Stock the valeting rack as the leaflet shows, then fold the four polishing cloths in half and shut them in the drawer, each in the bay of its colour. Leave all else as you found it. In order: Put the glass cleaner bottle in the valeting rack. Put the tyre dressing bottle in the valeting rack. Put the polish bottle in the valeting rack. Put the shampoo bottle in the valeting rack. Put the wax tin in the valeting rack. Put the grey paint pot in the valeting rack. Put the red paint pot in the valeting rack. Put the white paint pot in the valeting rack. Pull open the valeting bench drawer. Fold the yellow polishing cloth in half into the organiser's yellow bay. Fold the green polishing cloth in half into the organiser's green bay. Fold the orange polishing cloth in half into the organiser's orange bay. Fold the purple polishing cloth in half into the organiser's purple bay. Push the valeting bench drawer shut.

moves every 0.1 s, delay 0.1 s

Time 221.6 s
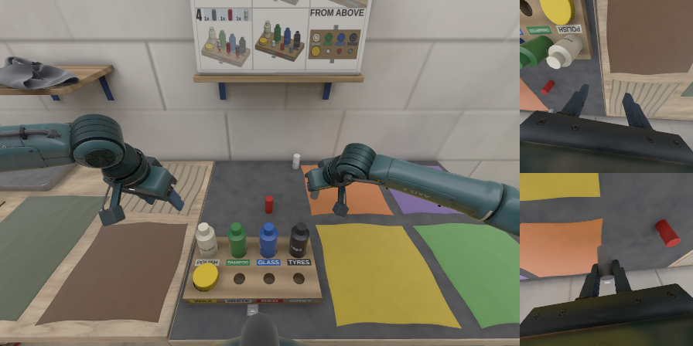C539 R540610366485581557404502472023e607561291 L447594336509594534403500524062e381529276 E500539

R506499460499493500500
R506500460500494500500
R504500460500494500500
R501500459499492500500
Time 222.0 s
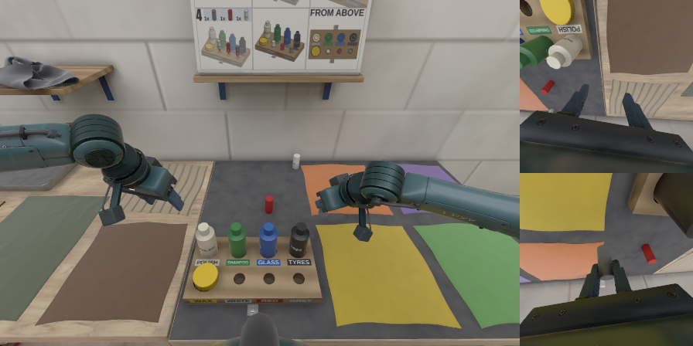C539 R543610349480581555407501464023e617560281 L447594336509594534403500524062e381529276 E500539

R499501460499489500500
R498502461500488500500
R497502462500487500500
R496502462500487500500
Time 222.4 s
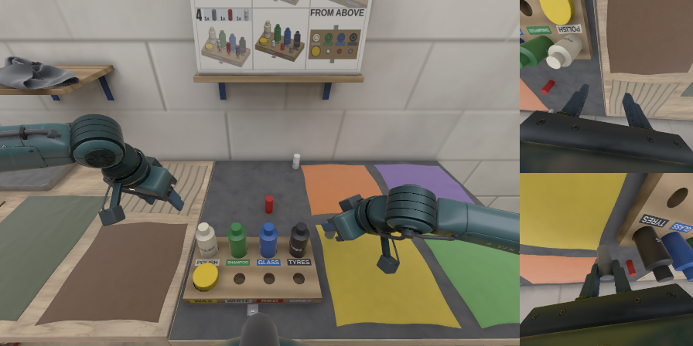C539 R542610332471581551414501449023e624558271 L447594336509594534403500524062e381529276 E500539

R494502462499487500500
R492502464499489500500
R487500468500491500500
R478502477500498500500
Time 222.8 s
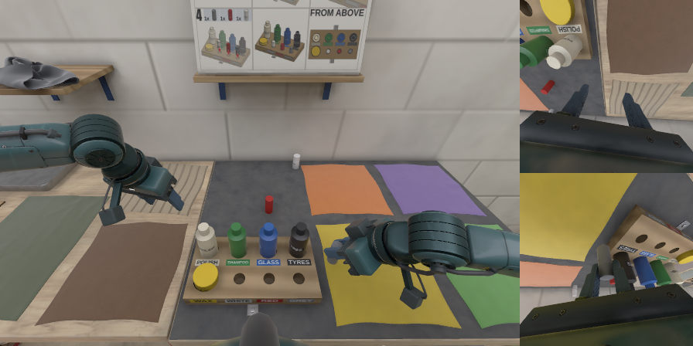C539 R539610314462581544425501434023e629556263 L447594336509594534403500524062e381529276 E500539

R469504487499506500500
R464504493500510500500
R465504495500510500500
R475506496500507500500
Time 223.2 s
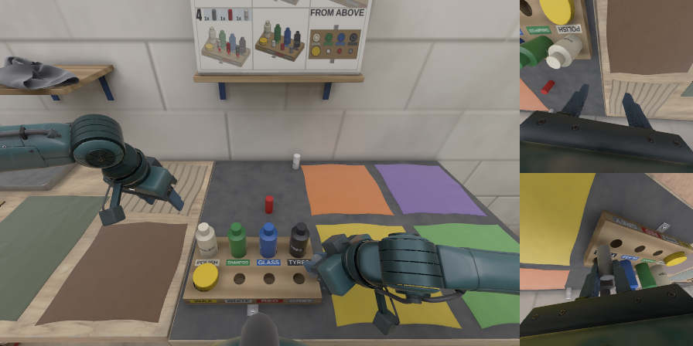C539 R526612310467581548419501441023e621564273 L447594336509594534403500524062e381529275 E500539

R486508498
R494506499
R498502500
hold
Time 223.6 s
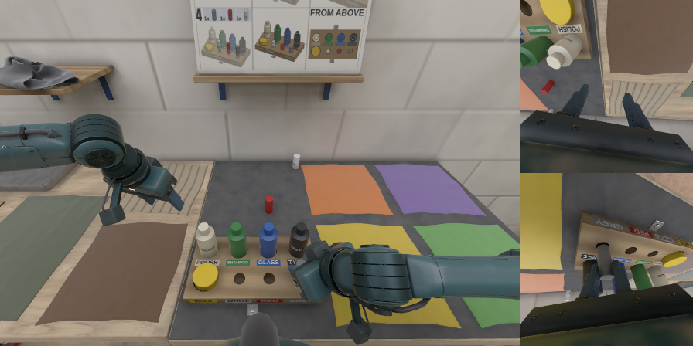C539 R521614309469581549416501445023e613571280 L447594336509594534403500524062e381529276 E500539

hold
R501501501
R501502502
R501503501500501500500
R500504500
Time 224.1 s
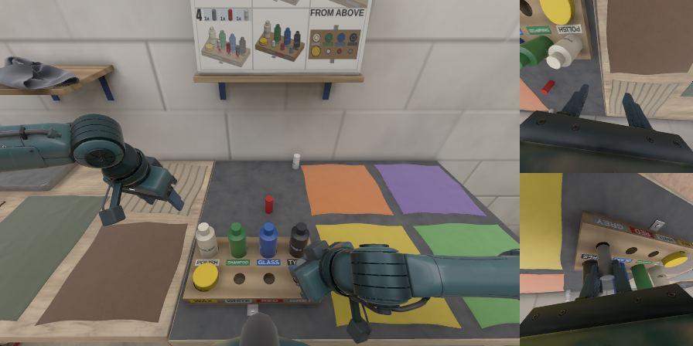C539 R521615310469581549417501445023e613571280 L447594336509594534403500524062e381529276 E500539

R500507499
R500508500
R501505500
hold
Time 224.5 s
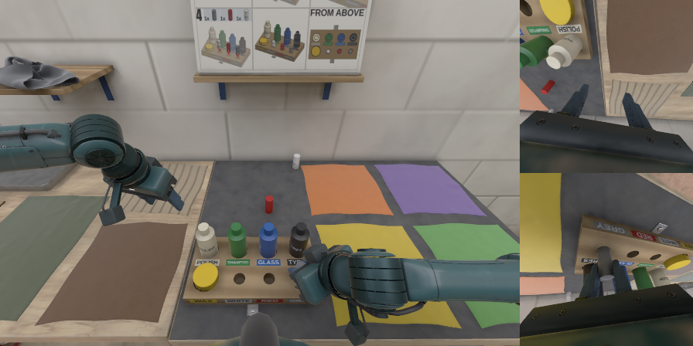C539 R521617310469581549416501446023e613572279 L447594336509594534403500524062e381529276 E500539

R500500500
hold
hold
R500503500
R500506501
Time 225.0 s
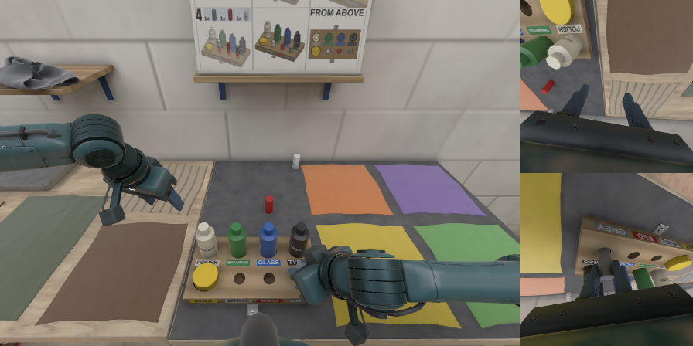C539 R521618310469581549416501446023e613572279 L447594336509594534403500524062e381529276 E500539

R500507501
R500507501
R500508501
R500507501
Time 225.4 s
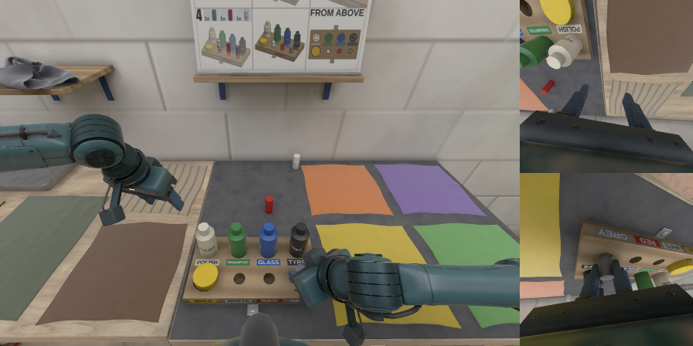C539 R521622310469582549416501446023e613574278 L447594336509594534403500524062e381529276 E500539

R500505501
hold
hold
R501505501500500500519
hold
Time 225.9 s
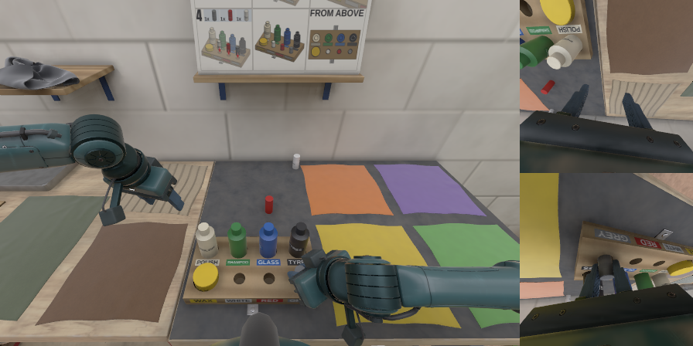C539 R521622310469581549416501445023e613574278 L447594336509594534403500524062e381529276 E500539

hold
hold
hold
hold
hold
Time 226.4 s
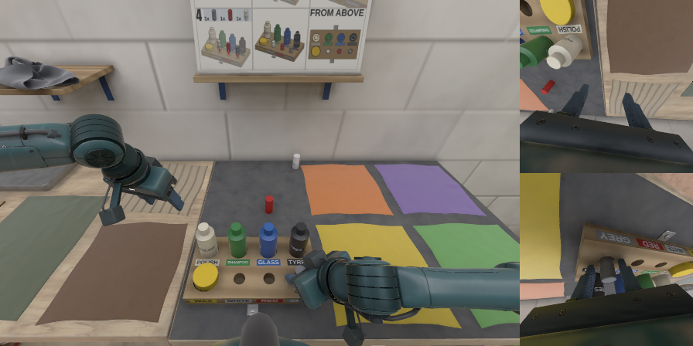C539 R521623310469581549416501445041e613574278 L447594336509594534403500524062e381529276 E500539

hold
R500490499
R502479498
R509474500500499500500
R517475503500498500500
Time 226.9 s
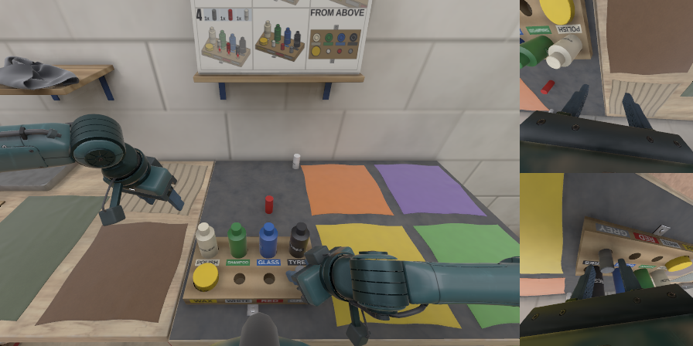C539 R523616310469581549417501445042e615570278 L447594336509594534403500524062e381529276 E500539

R528483506500496500500
R537491510500495500500
R541494512500495500500
R539493515500496500500
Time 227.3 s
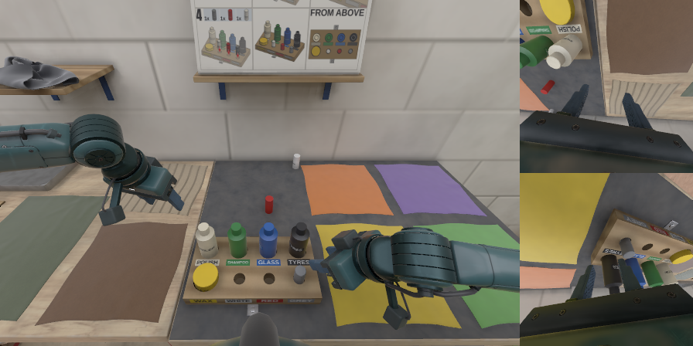C539 R535611313466581547420501440042e624561269 L447594336509594534403500524062e381529276 E500539

R531493523501500501500
R520493532503505501500
R511493539505508502500
R507492543505510502500
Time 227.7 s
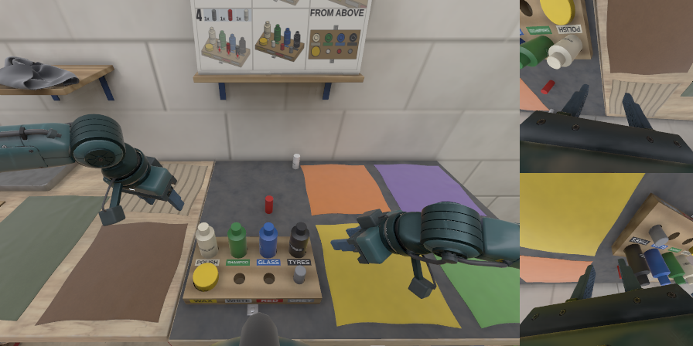C539 R547607324466579550418502442042e630554260 L447594336509594534403500524062e381529276 E500539

R507491544505512502500
R507490544506512502500
R506491543506511502500
R505492543506511502500e488504521
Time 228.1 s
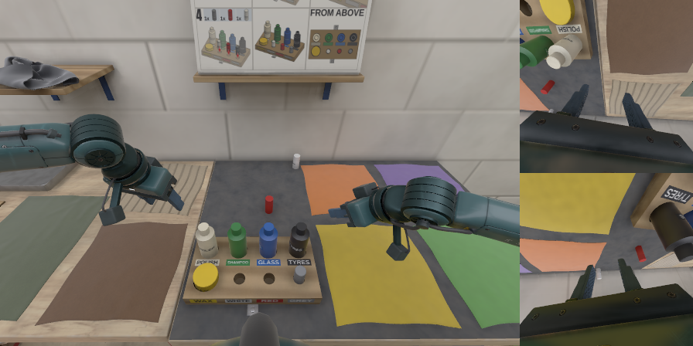C539 R549604343473574562410503457042e627557267 L447594336509594534403500524062e381529276 E500539

R505492543505512502500
R506491544505512502500
R507490544506511502500
R508491541506511502500
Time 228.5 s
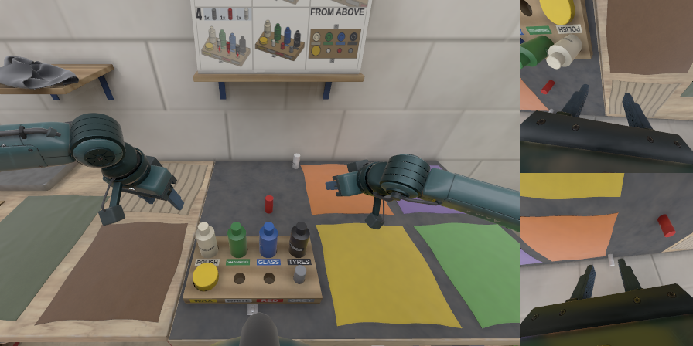C539 R552600362482568571404502473042e621558276 L447594336509594534403500524062e381529276 E500539

R506493533504509502500
R504495523503506501500
R502497512
R501499503501501500500
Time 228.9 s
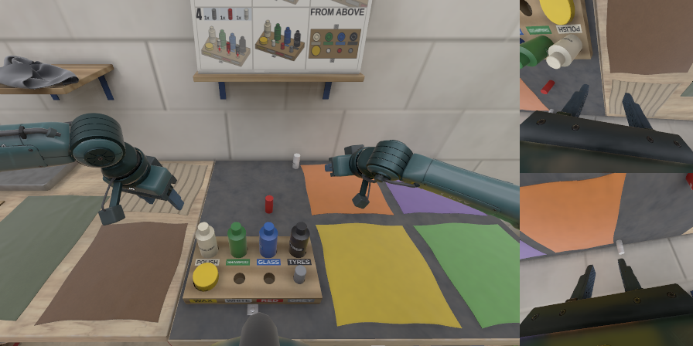C539 R554597375489564576401501484042e616560282 L447594336509594534403500524062e381529275 E500539

hold
hold
L508500504500502500484
L518499509499503501500
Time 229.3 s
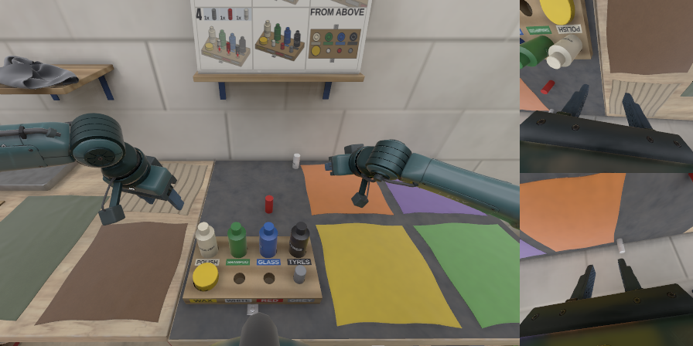C539 R554597375489564576401502485042e616560283 L448594336509594534403500525058e382529277 E500539

L528498512498505501500
L534498513498506501500
L536499513498506501500e530493528
L536500512497506501500e531494526
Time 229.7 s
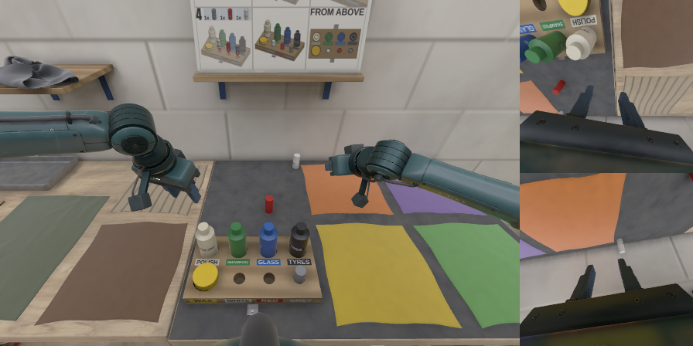C539 R554597375489564576401502485042e616560282 L459593341510595531405500532046e389527285 E500539

L537499513498507501500e532496524
L537499514498507501500
L536499515498507501500
L534500514498506501500
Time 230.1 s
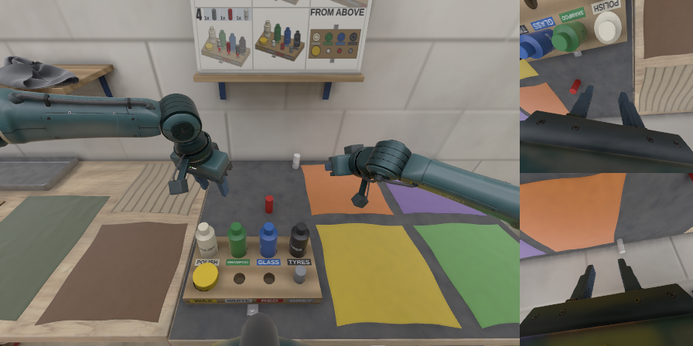C539 R554597375489564576401502485042e615560282 L477593348511596525409499542046e407526298 E500539

L534500514498506501500
L535499514498506501500
L536499515498507500500e537502513
L535500515498507500500
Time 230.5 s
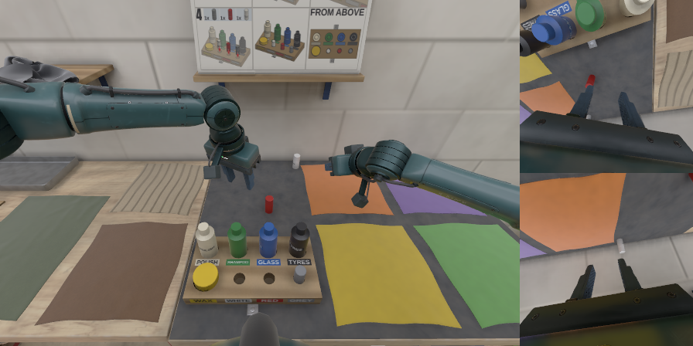C539 R554597375489564576401502485042e616560282 L490593353512597521413500549046e418528304 E500539

L530505514499505501500
L525512512499504501500
L517523509
L511532507
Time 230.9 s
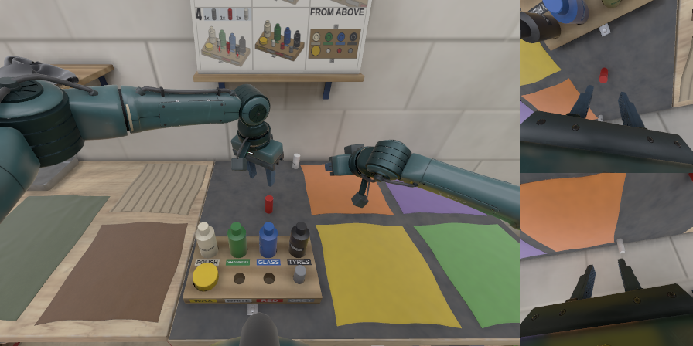C539 R554597375489564576401502485042e615560282 L502596359512598518417500556046e433531308 E500539

L506538506
L505539506e512519502
L505538507
L504535508
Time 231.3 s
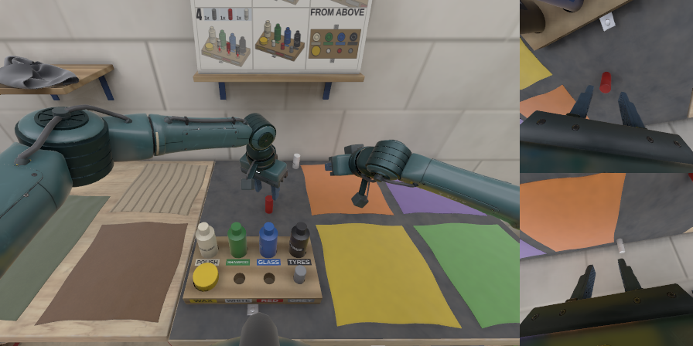C539 R554597375489564576401502485042e616560282 L505613362512598518417500556046e439540309 E500539

L503529506
L502520505
L502510502
hold
